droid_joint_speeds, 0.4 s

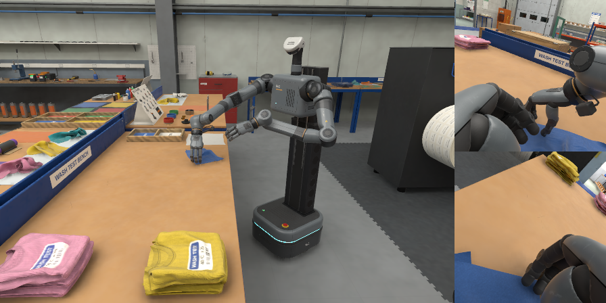R joints 68 18 -59 41 86 -48 -32, 738 -28 17, 1 1 -100, 57 82 2, 34, tips 16 21 124, 26 71 125, 6 72 125, -15 72 121. L joints 21 43 -49 124 -2 -54 112, 553 12 142, 31 -70 -64, -94 -34 -8, 31, tips 17 -23 124, 26 -71 125, 6 -71 125, -15 -71 121. Torso joints 649. Base. Camera 1421 1278 606, -52 -78 -35, -83 55 1

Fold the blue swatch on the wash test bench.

[-0.02, 0.03, 0.00, 0.07, -0.02, 0.03, 0.03, 1.00, 0.008, 0.075, -0.026, -0.004, -0.042, -0.013, 0.000, -0.023, -0.008, 0.000, -0.011, 0.000, 0.00, 0.00, 0.00, 0.01, -0.01, -0.01, 0.00, 0.68, 0.000, 0.000, 0.000, 0.000, 0.000, 0.000, 0.000, 0.000, 0.000, 0.000, 0.000, 0.000, 0.000, 0.000, 0.000, 0.000]
